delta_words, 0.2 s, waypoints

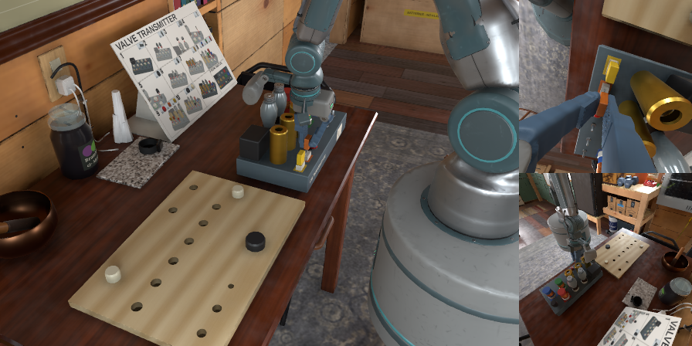R 113 595 940, 8 98 19, -91 -1 41, 10. Camera 696, 0 59 80, 100 0 0

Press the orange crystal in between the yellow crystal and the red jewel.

R left 1 down 8 tipaway 0 close 10
